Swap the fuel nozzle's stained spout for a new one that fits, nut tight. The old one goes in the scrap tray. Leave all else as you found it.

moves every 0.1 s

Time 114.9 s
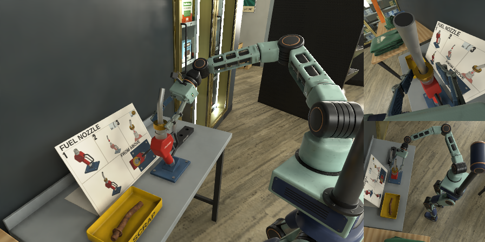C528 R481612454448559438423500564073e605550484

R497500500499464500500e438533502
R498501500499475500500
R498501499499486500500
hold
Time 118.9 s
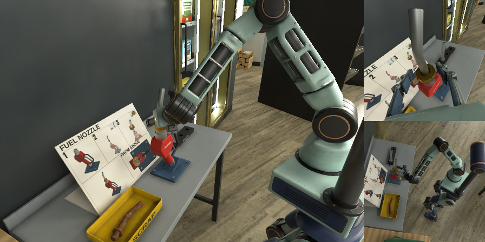C528 R479612450463557573589500545073e558513426

R504502500499454499500
R503502500499461499500
R502502500499467499500
R501502501499469499500
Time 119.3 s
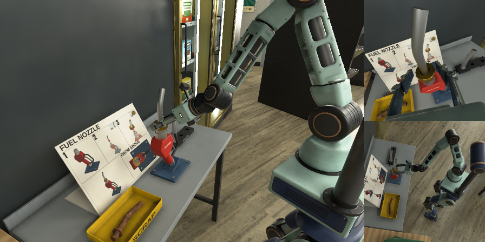C528 R481612450430558542551499586073e580502429

R501501501499469500500
R500501501499470500500
R499500502499469500500
R498498503499469501500
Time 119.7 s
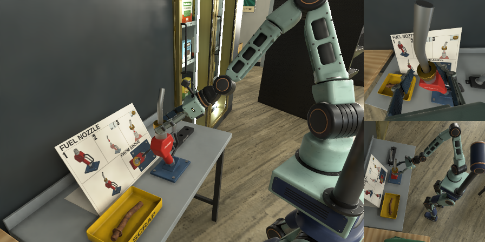C528 R481613450420560506507499600073e595506446

R498496505499469502500
R497496507500469502500
R497497509500469502500e533579561
R497499507499464501500e508574546
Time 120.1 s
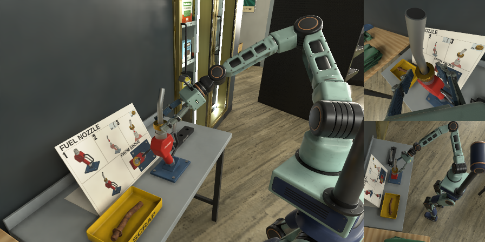C528 R481613453426560469460499592073e614533475

R497499504499459501500e479559531
R496500503499457501500e454544518
R496500501499457500500
R497501500499465500500
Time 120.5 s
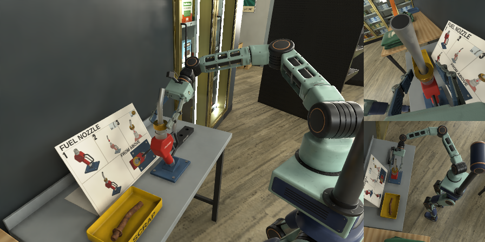C528 R480612454459559430414500551073e597554484

R498501500499476500467
R499500500500486500500
R498500499501493499500
R499500499500501499500
